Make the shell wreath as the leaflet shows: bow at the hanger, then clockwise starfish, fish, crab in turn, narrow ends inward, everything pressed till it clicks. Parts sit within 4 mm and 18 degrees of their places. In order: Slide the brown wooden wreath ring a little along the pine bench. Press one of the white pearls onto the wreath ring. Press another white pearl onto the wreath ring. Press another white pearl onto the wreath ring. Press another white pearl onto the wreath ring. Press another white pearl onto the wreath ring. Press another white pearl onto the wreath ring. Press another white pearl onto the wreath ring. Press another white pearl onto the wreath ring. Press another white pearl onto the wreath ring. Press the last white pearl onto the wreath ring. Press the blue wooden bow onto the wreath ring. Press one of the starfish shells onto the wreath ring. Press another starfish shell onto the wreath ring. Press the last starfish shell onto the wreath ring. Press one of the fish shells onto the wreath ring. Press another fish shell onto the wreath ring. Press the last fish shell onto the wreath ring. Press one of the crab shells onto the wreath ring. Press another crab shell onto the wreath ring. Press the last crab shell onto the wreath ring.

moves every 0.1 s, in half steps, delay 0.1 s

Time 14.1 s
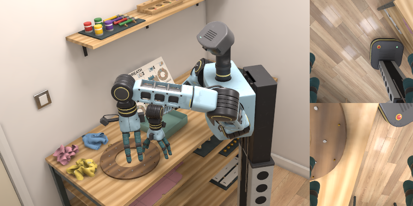C532 R475776585492599491586502449112t519434631i519566631m481566631r481434631e508748655 L466681479496600500492500600112t519566631i519434631m481434631r481566631e541645474

E443514
E409522
R501500502 E380529
E358534
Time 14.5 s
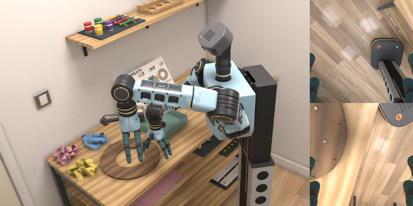C532 R475776585492599491586502449112t519434631i519566631m481566631r481434631e508748655 L466681479496600500492500600112t519566631i519434631m481434631r481566631e541645474

R502500502 E347536
E347536
E359534
E382529
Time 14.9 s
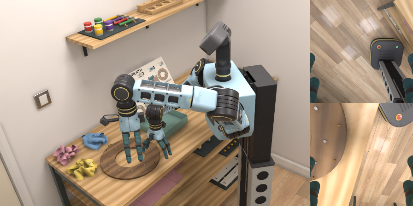C532 R475776585492599491586502449112t519434631i519566631m481566631r481434631e508748655 L466681479496600500492500600112t519566631i519434631m481434631r481566631e541645474

E413521
hold
hold
hold
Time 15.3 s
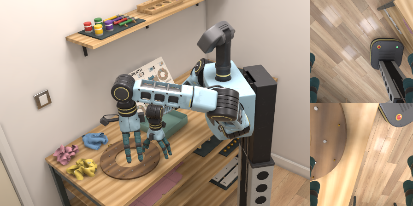C532 R475776585492599491586502449112t519434631i519566631m481566631r481434631e508748655 L466681479496600500492500600112t519566631i519434631m481434631r481566631e541645474

hold
hold
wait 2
R494502523501496498500t500505500i500495500m500495500r500505500e492486522
R483504546504494498500e489470542
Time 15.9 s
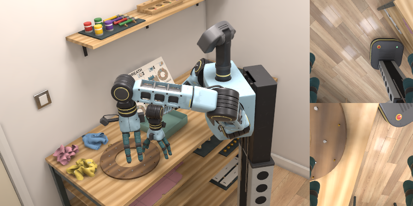C532 R475776585492599491586502449112t519434631i519566631m481566631r481434631e508748655 L466681479496600500492500600112t519566631i519434631m481434631r481566631e541645474

R473504568507490498500t500505500r500505500e490464554
R467504576508488496500t500503501i500495502m500495502r500505502
R464506579509486495500t500510502i500485503m500485503r500515503
R465512577509486495500t500503501i500496501m500496501r500504501
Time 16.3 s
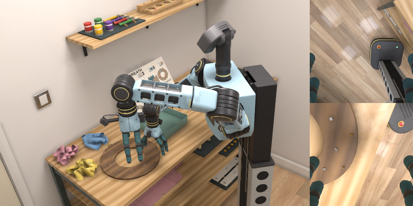C532 R471777594494600493588503453105t519440631i519561631m481561631r481440632e507743663 L466681479496600500492500600112t519566631i519434631m481434631r481566631e541645474

R469530570511486496500t500506501i500491501m500491501r500509501
R475546559511486496500t500495498i500507497m500507497r500493497
R484560541510488498500i500507498m500507498r500493498
R493564528507490498500
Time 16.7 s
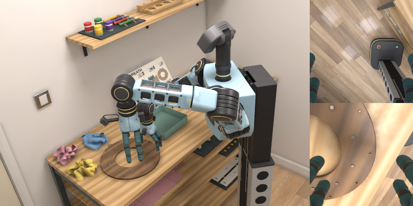C532 R464782607497600500592502462095t519444632i519554633m481554633r481446633e508739670 L466681479496600500492500600112t519566631i519434631m481434631r481566631e541645474

R499546514506494499500
R502524507t500499500
R502506501
hold
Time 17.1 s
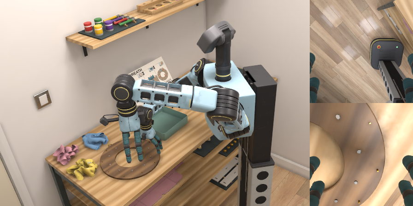C532 R464790609498600503594503465104t519440631i519560631m481560631r481440631e509740670 L466681479496600500492500600112t519566631i519434631m481434631r481566631e541645474

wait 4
R501500498
hold
hold
hold
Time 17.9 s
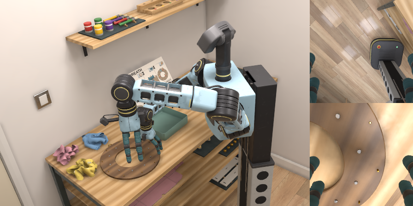C532 R463790609498600503594503465104t519440631i519560631m481560631r481440631e509740670 L466681479496600500492500600112t519566631i519434631m481434631r481566631e541645474

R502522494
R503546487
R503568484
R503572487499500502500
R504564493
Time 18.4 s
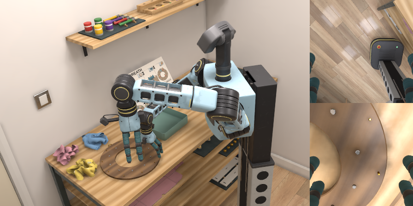C532 R463796607498600503594502465104t519440631i519560631m481560631r481440631e509742668 L466681479496600500492500600112t519566631i519434631m481434631r481566631e541645474

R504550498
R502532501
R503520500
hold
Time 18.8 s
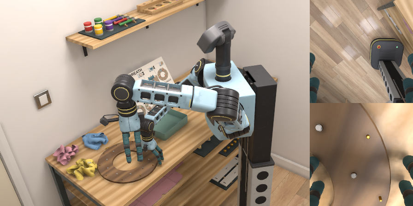C532 R463806606498600502594503465106t518438630i519560631m481560631r481440631e510744666 L466681479496600500492500600112t519566631i519434631m481434631r481566631e541645474

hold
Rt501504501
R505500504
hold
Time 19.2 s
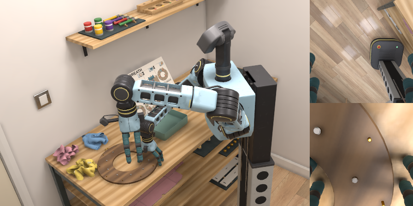C532 R463807605497600502594503466107t518437630i519560631m481560631r481440631e511744666 L466681479496600500492500600112t519566631i519434631m481434631r481566631e541645474

Rt501505502
R503500503
R499500489
R496500471
R492500460t501505501
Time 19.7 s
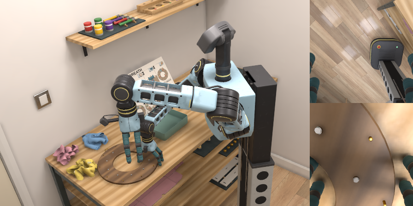C532 R463807604497600502594503466104t518440631i519560631m481560631r481440631e510745664 L466681479496600500492500600112t519566631i519434631m481434631r481566631e541645474

R488498457
R491496470t500499500
Rt500497499
R501498498500500500500
